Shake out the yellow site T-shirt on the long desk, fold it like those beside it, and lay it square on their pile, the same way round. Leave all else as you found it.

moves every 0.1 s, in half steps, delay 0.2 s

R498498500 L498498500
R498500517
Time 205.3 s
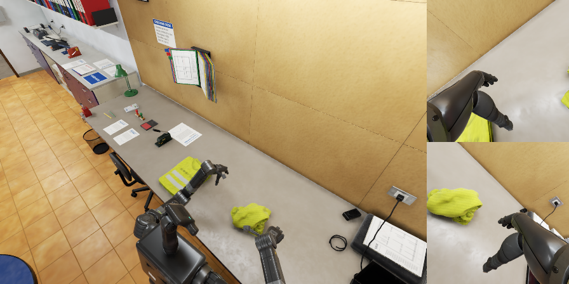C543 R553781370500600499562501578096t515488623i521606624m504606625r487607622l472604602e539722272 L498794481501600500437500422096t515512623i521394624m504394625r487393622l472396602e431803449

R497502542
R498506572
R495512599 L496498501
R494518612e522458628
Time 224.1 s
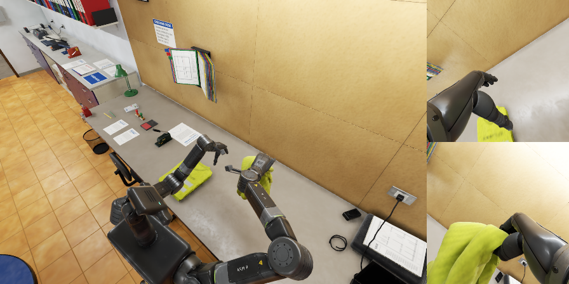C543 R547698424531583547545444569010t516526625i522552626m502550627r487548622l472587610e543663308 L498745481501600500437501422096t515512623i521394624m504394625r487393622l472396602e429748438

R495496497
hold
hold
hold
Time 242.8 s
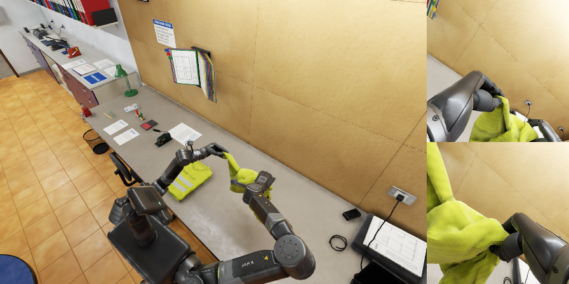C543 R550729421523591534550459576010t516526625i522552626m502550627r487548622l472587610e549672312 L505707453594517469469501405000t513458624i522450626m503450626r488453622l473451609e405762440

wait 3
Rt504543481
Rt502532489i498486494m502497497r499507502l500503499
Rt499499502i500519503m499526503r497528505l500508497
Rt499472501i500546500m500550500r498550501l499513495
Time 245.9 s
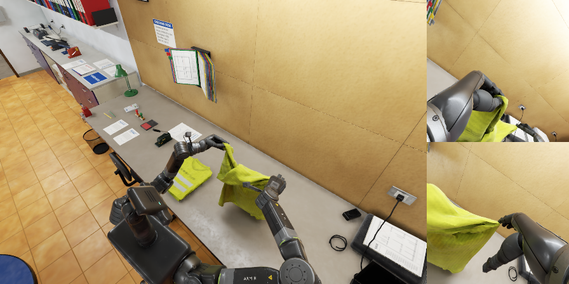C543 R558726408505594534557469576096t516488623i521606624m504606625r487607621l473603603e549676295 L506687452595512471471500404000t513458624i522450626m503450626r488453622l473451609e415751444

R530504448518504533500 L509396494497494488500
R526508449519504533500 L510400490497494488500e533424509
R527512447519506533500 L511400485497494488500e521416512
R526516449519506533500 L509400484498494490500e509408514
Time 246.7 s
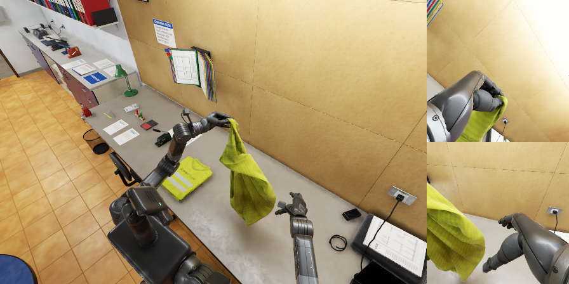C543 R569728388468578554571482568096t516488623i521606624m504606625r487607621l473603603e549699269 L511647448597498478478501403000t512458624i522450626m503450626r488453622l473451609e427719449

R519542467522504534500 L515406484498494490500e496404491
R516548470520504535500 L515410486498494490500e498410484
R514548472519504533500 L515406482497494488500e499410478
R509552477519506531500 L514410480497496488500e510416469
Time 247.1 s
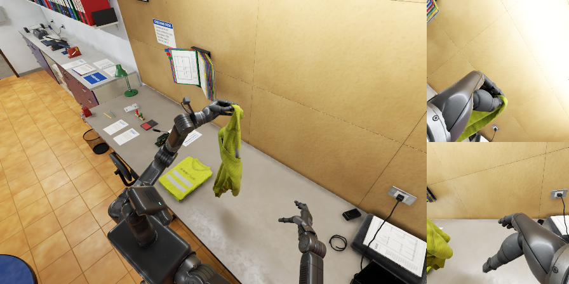C543 R573735382453560565576490564096t516488623i521606624m504606625r487607621l473603603e546709263 L516628446598491482482501402000t512458624i522450626m503450626r488453622l473451609e427700448

R507542484515506523500 L507432484498496492500e510442473
R502524491509504514500 L502454491499496494500
L499468496
R496498501500500502500 L498478498
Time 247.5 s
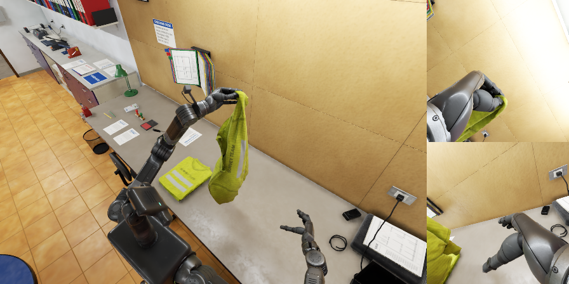C543 R576744377445541573580498560096t516488623i521606624m504606625r487607621l473603603e545712261 L519611442598484485485501401000t512458624i521450625m503450626r488453622l473451609e428684443

L496488499500500498500
hold
hold
hold
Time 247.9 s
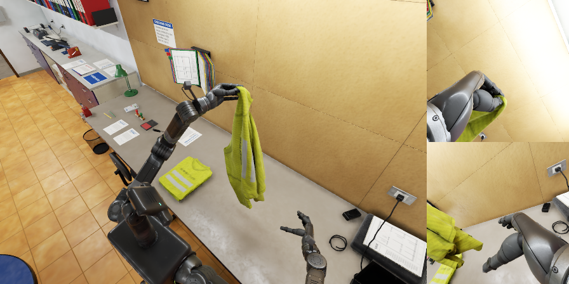C543 R576745377445538574580499560096t516488623i521606624m504606625r487607621l473603603e545712261 L520607442598483486486501401000t512458624i521450625m503450626r488453622l473451609e429681441

hold
hold
hold
R496496499
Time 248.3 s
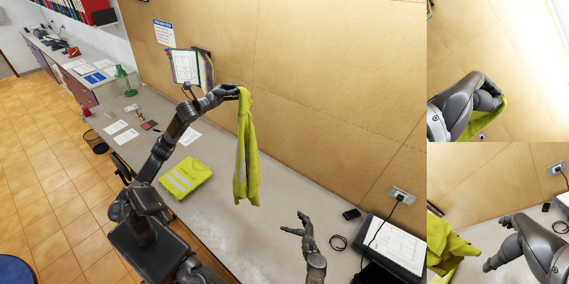C543 R576745377445538574580499560096t516488623i521606624m504606625r487607621l473603603e545712261 L520607442597483486486501401000t512458624i521450625m503450626r488453622l473451609e429682441

hold
hold
hold
hold
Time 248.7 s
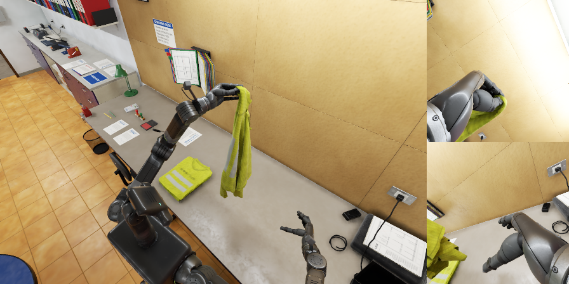C543 R576745377445538574580499560096t516488623i521606624m504606625r487607621l473603603e545712261 L520607442597482486486501401000t512458624i521450625m503450626r488453622l473451609e429682441

hold
L494582501
L497670503e478636556
L498690509e473648553
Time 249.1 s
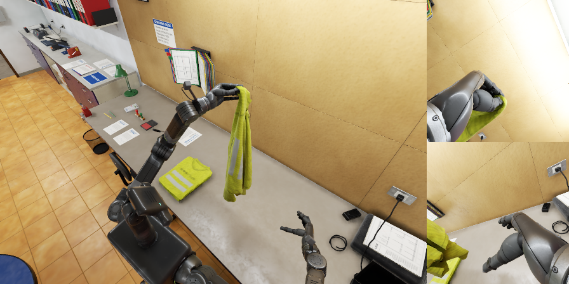C543 R576745377445538574580499560096t516488623i521606624m504606625r487607621l473603603e545712261 L520607442597483486486501401000t512458624i521450625m503450626r488453622l473451609e429682441

L497608505e481584525
L496494499e502496500
L496378493e522406471
L496308491e527354447
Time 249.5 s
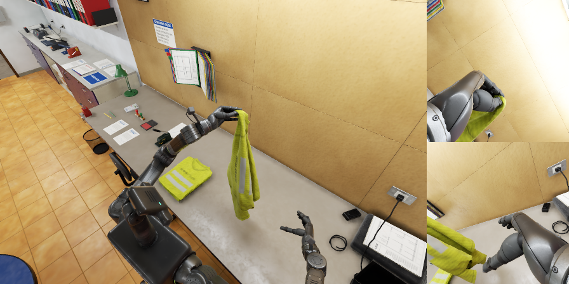C543 R576745377445538574580499560096t516488623i521606624m504606625r487607621l473603603e545712261 L519634443597482486486501401000t512458624i521450625m503450626r488453622l473451609e425704450

L494348491
L493440497
L494566510
L493660514e477628552
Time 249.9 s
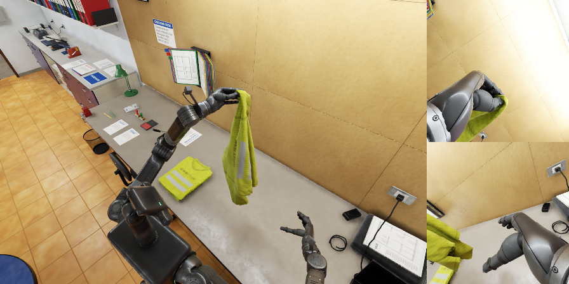C543 R576745376445538574580499560096t516488623i521606624m504606625r487607621l473603603e545712261 L520609441597482485485501401000t512458624i521450625m503450626r488453622l473451609e429683442

L494672510e473630547
L496600501
L500484492
L506378489
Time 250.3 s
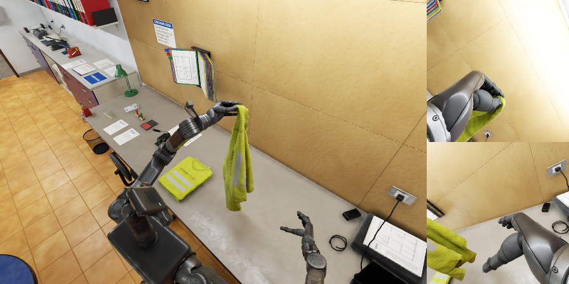C543 R576745377445538574580499560096t516488623i521606624m504606625r487607621l473603603e545712261 L519631443598483486486500401000t512458624i521450625m503450626r488453622l473451609e425700449

L506314489e534352441
L503352493e521380446
L496426499
hold
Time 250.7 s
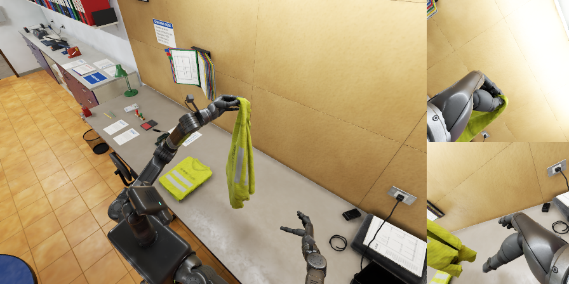C543 R576745377445538574580499560096t516488623i521606624m504606625r487607621l473603603e545712260 L521615442597482485485501401000t512458624i521450625m503450626r488453622l473451609e429688444

hold
hold
hold
hold
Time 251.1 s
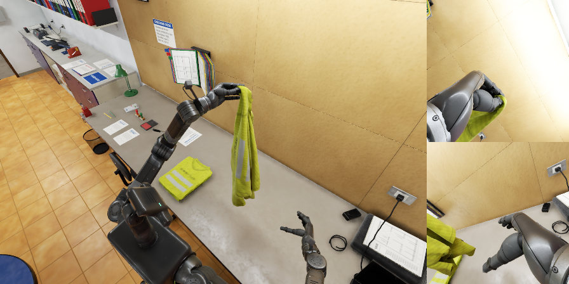C543 R576745377445538574580499560096t516488623i521606624m504606625r487607621l473603603e545712261 L521606442597483486486501401000t512458624i521450625m503450626r488453622l473451609e430681441

hold
hold
hold
hold
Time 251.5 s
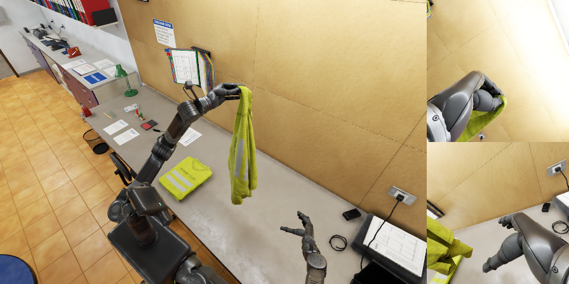C543 R576745377445538574580499560096t516488623i521606624m504606625r487607621l473603603e545712261 L521606442597482486486501401000t512458624i521450625m503450626r488453622l473451609e430681440

hold
hold
hold
hold
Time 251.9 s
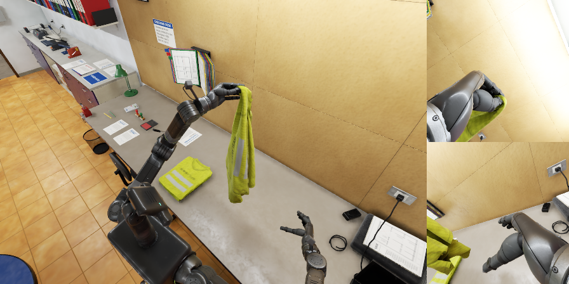C543 R576745377445538574580499560096t516488623i521606624m504606625r487607621l473603603e545712261 L521606442597482486486501401000t512458624i521450625m503450626r488453622l473451609e430681441

hold
hold
hold
hold
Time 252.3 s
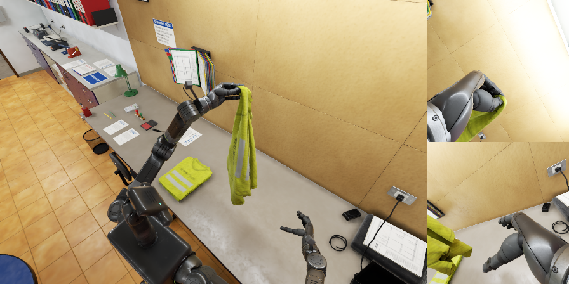C543 R576745377445538574580499560096t516488623i521606624m504606625r487607621l473603603e545712261 L521606442597482486486501401000t512458624i521450625m503450626r488453622l473451609e430681440

hold
hold
hold
hold
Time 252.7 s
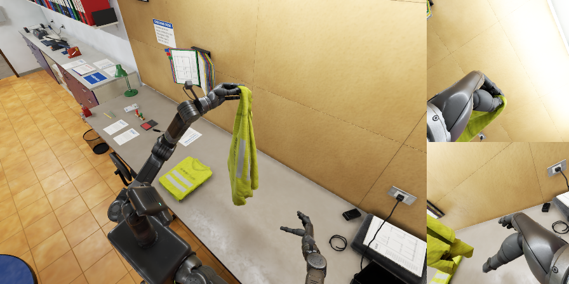C543 R576745377445538574580499560096t516488623i521606624m504606625r487607621l473603603e545712261 L521606442597482486486501401000t512458624i521450625m503450626r488453622l473451609e430681440

hold
hold
hold
hold
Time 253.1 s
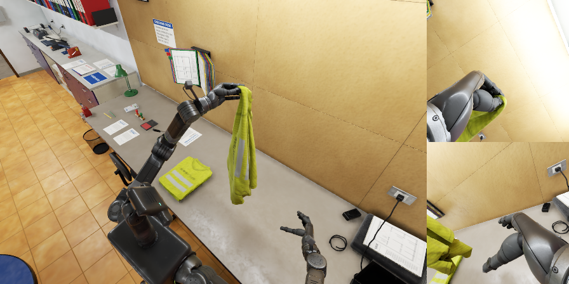C543 R576745377445538574580499560096t516488623i521606624m504606625r487607621l473603603e545712261 L521606442597482486486501401000t512458624i521450625m503450626r488453622l473451609e430681440

hold
hold
hold
hold
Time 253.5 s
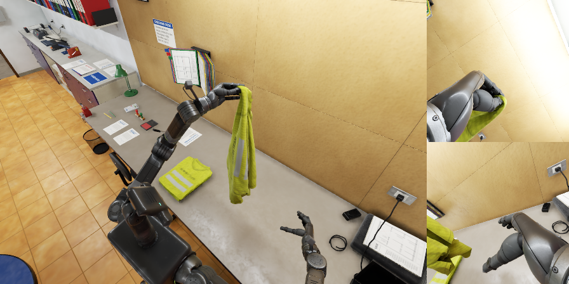C543 R576745377445538574580499560096t516488623i521606624m504606625r487607621l473603603e545712261 L521606442597482486486501401000t512458624i521450625m503450626r488453622l473451609e430681440

hold
hold
hold
hold
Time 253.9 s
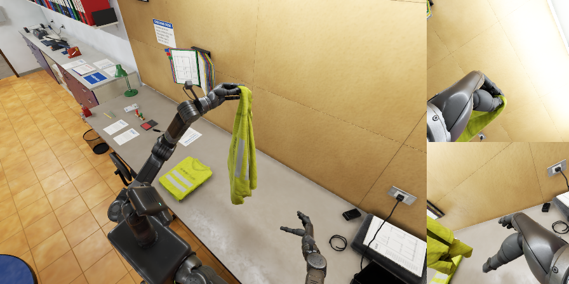C543 R576745377445538574580499560096t516488623i521606624m504606625r487607621l473603603e545712261 L521606442597482486486501401000t512458624i521450625m503450626r488453622l473451609e430681440

hold
hold
hold
hold
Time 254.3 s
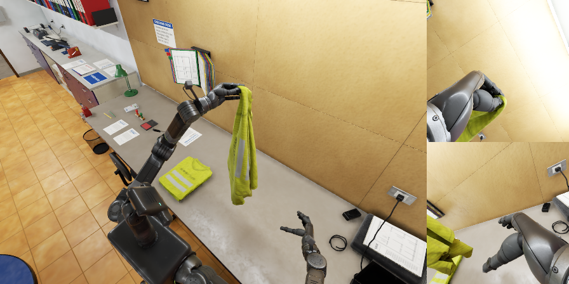C543 R576745377445538574580499560096t516488623i521606624m504606625r487607621l473603603e545712261 L521606442597482486486501401000t512458624i521450625m503450626r488453622l473451609e430681440

hold
hold
hold
hold
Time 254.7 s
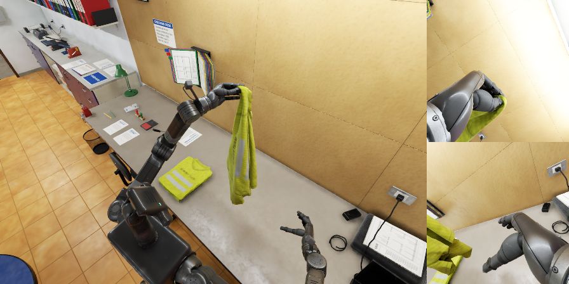C543 R576745377445538574580499560096t516488623i521606624m504606625r487607621l473603603e545712261 L521606442597482486486501401000t512458624i521450625m503450626r488453622l473451609e430681440

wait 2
R498496498
R503496493500502500500
R510496488502504500500
R515496482502506500500
R520498477502508498500
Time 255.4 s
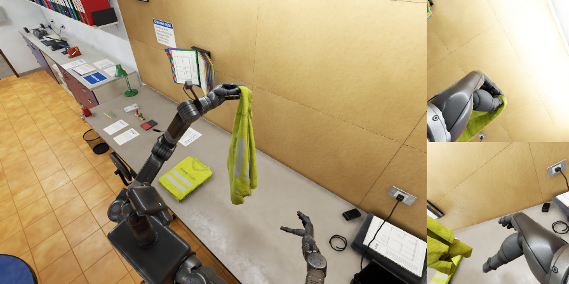C543 R577745377445538574580499560096t516488623i521606624m504606625r487607621l473603603e545713260 L521606442597482486486501401000t512458624i521450625m503450626r488453622l473451609e430681440

R523498472502508498500
R526500470502510500500e486524483 Le502498500
R528502467504510501500e484532483
R530506469505512503500e484538485
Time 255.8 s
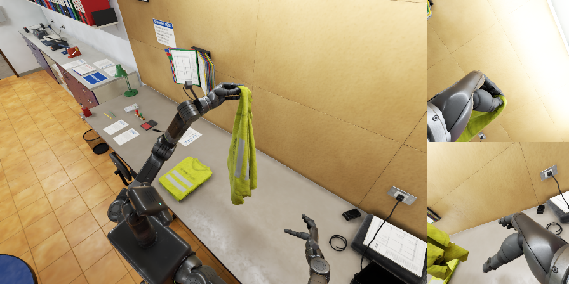C543 R581745372449538577583498556096t516488623i521606624m504606625r487607621l473603603e543715258 L521606442597482486486501401000t512458624i521450625m503450626r488453622l473451609e430681440

R528514469505512503500e485546489
R523516476505510503500e483548489
R519520484507508505500e487556499
R515524493508508507500e489560505
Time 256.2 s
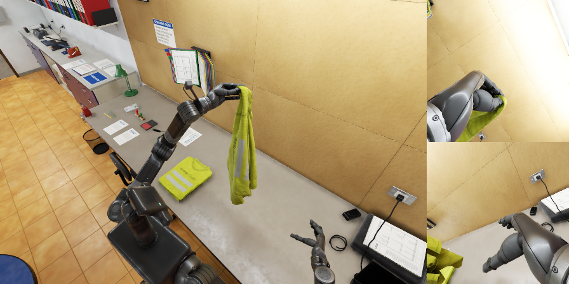C543 R588746367454535582587498549096t516488623i521606624m504606625r487607621l473603603e540721255 L521607442597483486486501401000t512458624i521450625m503450626r488453622l473451609e430681441

R511528506508506508500e493562514
R504528520508502508500e497564523
R497528533508500508500e501564533
R492526547508498508500e503562540
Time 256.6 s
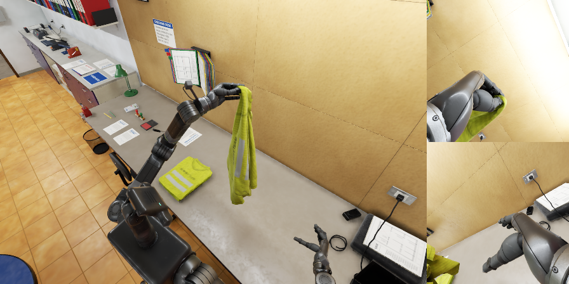C543 R592751365457529586589499545096t516488623i521606624m504606625r487607621l473603603e538733256 L521606442597482486486501401000t512458624i521450625m503450626r488453622l473451609e430681441

R487522560508494508500e507556550
R479516572508492507500e511552557
R475510579505490505500e513544561
R470502585505488503500
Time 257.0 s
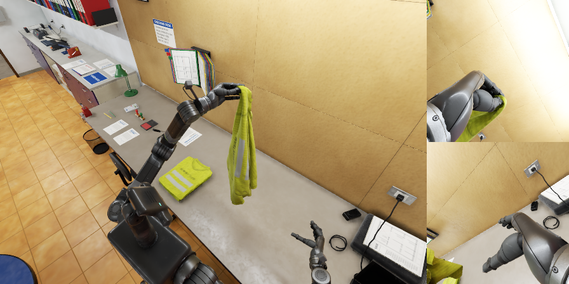C543 R591757374454521586588502547096t516488623i521606624m504606625r487607621l473603603e538745264 L521606442597482486486501401000t512458624i522450625m503450626r488453622l473451609e430681441

R466496587505486503500
R462490586502486502500
R461486584502486500500
R460480578502488498500
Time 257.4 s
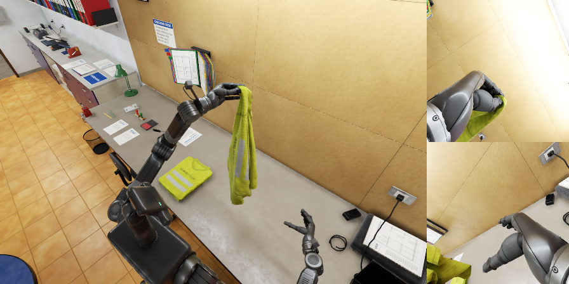C543 R585758390446516583584503554096t516488623i521606624m504606625r487607621l473603603e541753277 L521606442597482486486501401000t512458624i521450625m503450626r488453622l473451609e430681441

R463480572501488496500
R464478561501490496500
R470480550499490496500
R474484541499492496500
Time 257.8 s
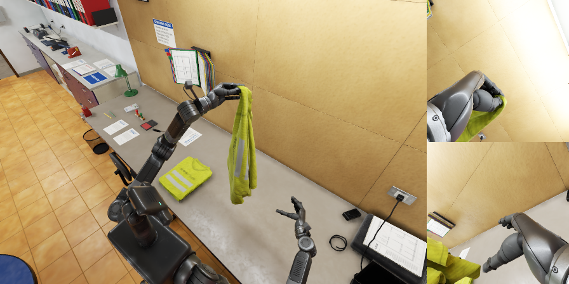C543 R578755406439516577579502562096t516488623i521606624m504606625r487607621l473603603e544755289 L521606442597482486486501401000t512458624i521450625m503450626r488453622l473451609e430681440

R482486529
R485490518500498498500
hold
hold
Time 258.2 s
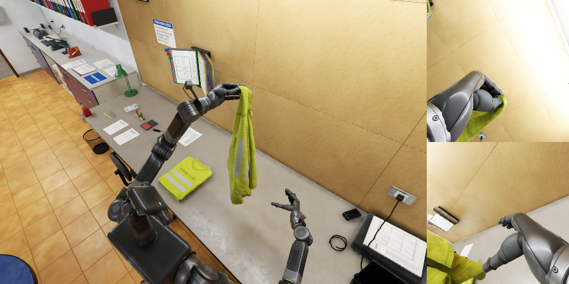C543 R573752415435517574575500566096t516488623i521606624m504606625r487607621l473603603e546755296 L521606442597482486486501401000t512458624i521450625m503450626r488453622l473451609e430681440

hold
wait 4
L490502502500506500500
L484508503500514500500
R496498501 L479514507500522502500
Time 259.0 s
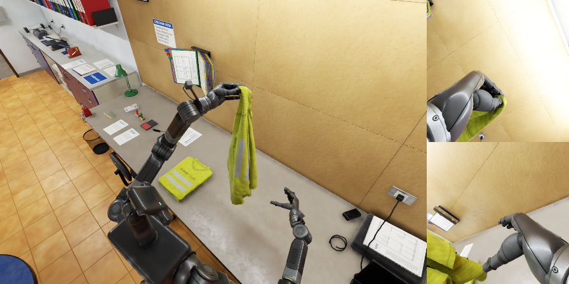C543 R572752415435518574575500566096t516488623i521606624m504606625r487607621l473603603e546754297 L521606442597482486486501401000t512458624i521450625m503450626r488453622l473451609e430681440

L477516507500526502500
L479518507502530502500
L481518506502530502500
R498496498 L482518504502530502500
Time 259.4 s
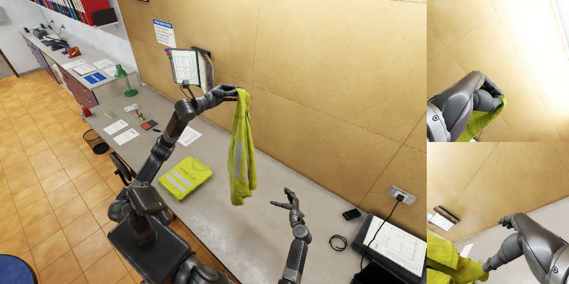C543 R572752416435518574575500566096t516488623i521606624m504606625r487607621l473603603e546754297 L518609442595484474473501404000t512458624i522450625m503450626r488453622l473451609e427685444

L482518504500530502500
L480518504500532502500
L481516506500532502500
L481518506502530502500
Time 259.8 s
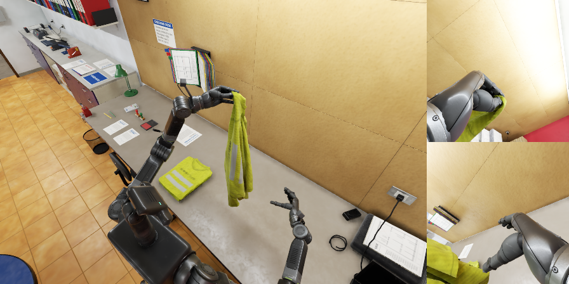C543 R572752416435518574575500566096t516488623i521606624m504606625r487607621l473603603e546754297 L515613443588485455454501411000t512458624i522450626m503450626r488453622l473451609e425691447

L483518506502530502500
L484516503502530502500
L486514501500530502500
L484514502500530502500
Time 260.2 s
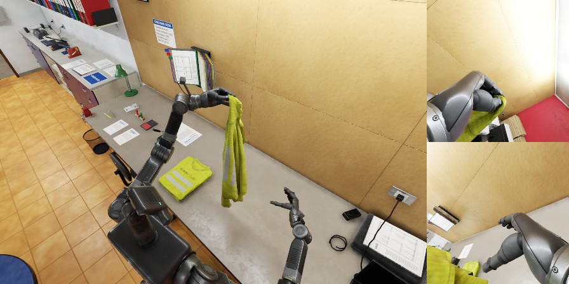C543 R572752416435518574575500566096t516488623i521606624m504606625r487607621l473603603e546754297 L512617443578487439439502421000t512458624i522450626m503450626r488453622l473451609e424695449

L484516503500532502500
L484518503502532502500
L484518503502530502500
L482518504502530502500
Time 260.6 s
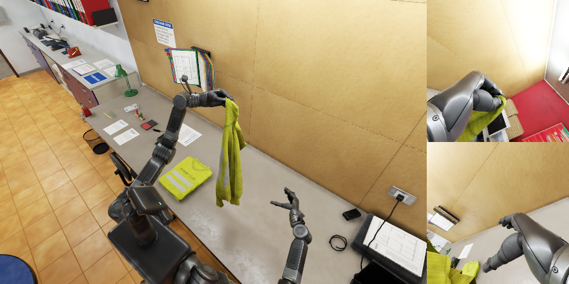C543 R572752415435518574575500566096t516488623i521606624m504606625r487607621l473603603e546754297 L509621443562488423422501437000t512458624i522450626m503449626r488453622l473451609e426697448

L484516503500530502500
L486514501500526502500
L490512500500518502500
L490504500502510502500
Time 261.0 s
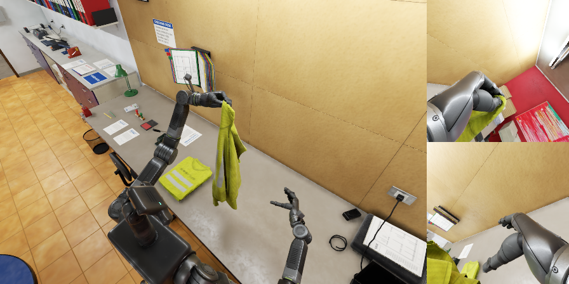C543 R572752416435518574575500566096t516488623i521606624m504606625r487607621l473603603e546754297 L506625444545490411411501455000t512458624i522450626m503449626r488453622l473451609e429696447

L494500499
hold
hold
hold
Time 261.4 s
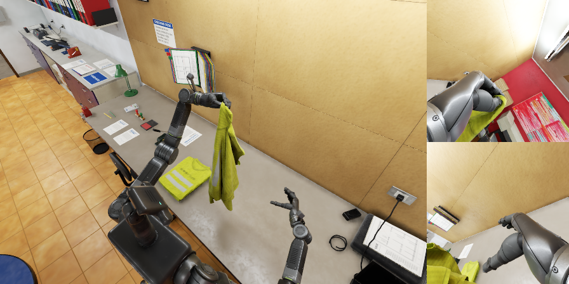C543 R572752416435518574575500566096t516488623i521606624m504606625r487607621l473603603e546754297 L505627444537491408407500463000t512458624i522450626m503449626r488453622l473451609e430694446

hold
hold
hold
hold
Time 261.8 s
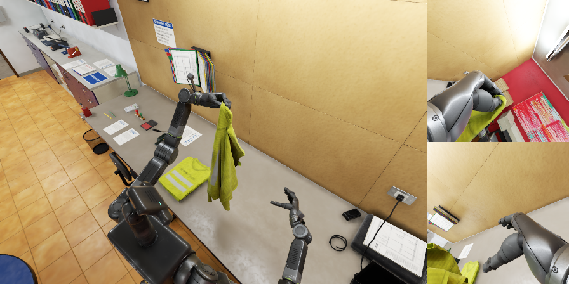C543 R572752415435518574575500566096t516488623i521606624m504606625r487607621l473603603e546754297 L505627444537491408407500463000t512458624i522450626m503449626r488453622l473451609e430694446

hold
hold
hold
hold
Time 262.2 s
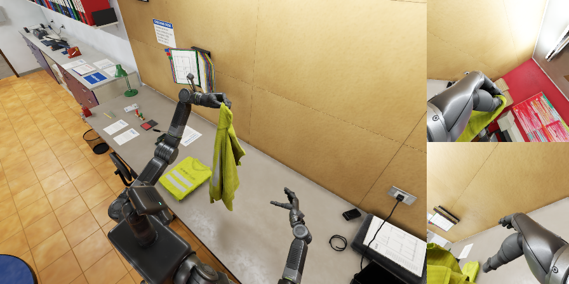C543 R572752416435518574575500566096t516488623i521606624m504606625r487607621l473603603e546754297 L505627444537491408407500463000t512458624i522450626m503449626r488453622l473451609e430694446

hold
hold
hold
hold
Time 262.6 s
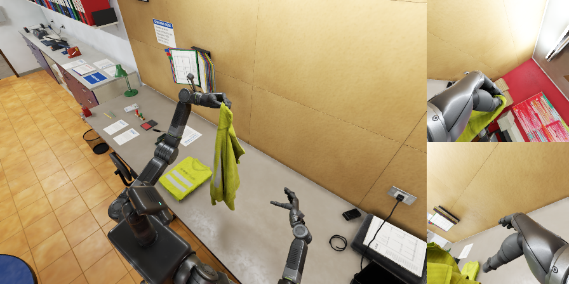C543 R572752416435518574575500566096t516488623i521606624m504606625r487607621l473603603e546754297 L505627444537491408407500463000t512458624i522450626m503449626r488453622l473451609e430694446

hold
hold
hold
hold
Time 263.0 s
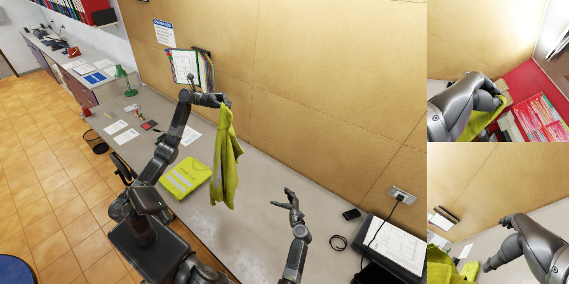C543 R572752416435518574575500566096t516488623i521606624m504606625r487607621l473603603e546754297 L505627444537491408407500463000t512458624i522450626m503449626r488453622l473451609e430694446

hold
hold
hold
hold
